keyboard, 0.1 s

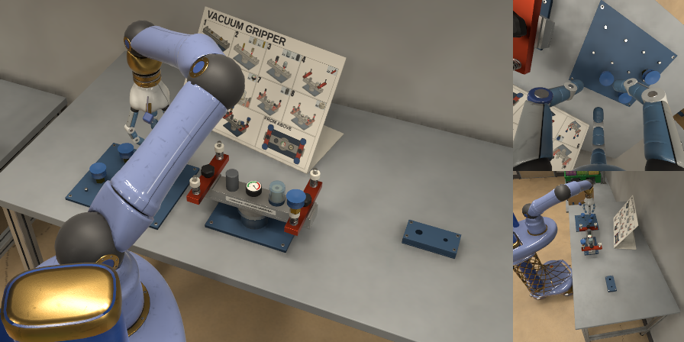R -226 987 1178, 0 100 -1, -91 1 41, 51, tips 0 -34 147, 29 17 147, -30 17 147. Base. Camera 1145, 1 68 73, 100 -1 0

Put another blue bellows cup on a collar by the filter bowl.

> a9 f18 w5 x1
